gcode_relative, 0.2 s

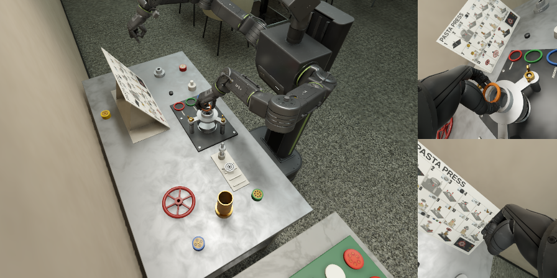R 597 -418 313, 0 0 -100, 100 -9 0, 0, tips 18 37 68, 14 41 105, 5 36 62, -8 34 56, -19 32 50. L 442 -36 145, 0 1 -100, -87 49 0, 40, tips 13 -13 104, 20 -65 105, 5 -65 105, -9 -35 48, -18 -35 44. Base. Camera 783 643 916, -28 -53 -80, -89 46 0

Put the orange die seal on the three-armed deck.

T2 G91 G1 X0.0 Y0.0 Z0.0 A0.0 B0.0 C0.0 S25.2
